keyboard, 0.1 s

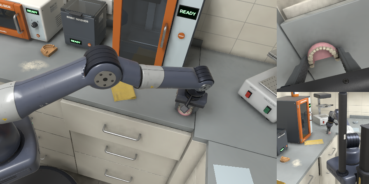R 274 684 602, 5 97 23, -97 0 23, 63. Camera 700, 8 71 70, 99 -11 0

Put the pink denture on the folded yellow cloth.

> a2 r13 x10
